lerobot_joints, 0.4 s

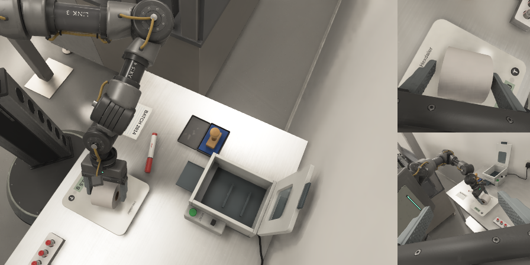R joints 87 38 -37 116 -62 36 -80, 407 -68 544, -19 92 -35, 98 19 -4, 110. L joints 34 78 -60 126 -42 -25 -92, 419 378 60, 44 -25 -86, -50 -87 0, 90. Torso joints 861. Camera 696 551 947, -39 15 -91, 32 95 2
{"right_j1.pos": 87.2, "right_j2.pos": 37.9, "right_j3.pos": -36.7, "right_j4.pos": 115.8, "right_j5.pos": -61.8, "right_j6.pos": 36.2, "right_j7.pos": -80.1, "right_grip.pos": 100, "left_j1.pos": 34.5, "left_j2.pos": 77.7, "left_j3.pos": -60.3, "left_j4.pos": 125.7, "left_j5.pos": -42.0, "left_j6.pos": -25.4, "left_j7.pos": -91.9, "left_grip.pos": 82, "t1.pos": 860.8}

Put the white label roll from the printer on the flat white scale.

{"right_j1.pos": 87.2, "right_j2.pos": 37.9, "right_j3.pos": -36.7, "right_j4.pos": 115.9, "right_j5.pos": -61.8, "right_j6.pos": 36.2, "right_j7.pos": -80.1, "right_grip.pos": 100, "left_j1.pos": 38.2, "left_j2.pos": 80.1, "left_j3.pos": -58.1, "left_j4.pos": 129.9, "left_j5.pos": -47.8, "left_j6.pos": -23.7, "left_j7.pos": -86.2, "left_grip.pos": 82, "t1.pos": 860.9}
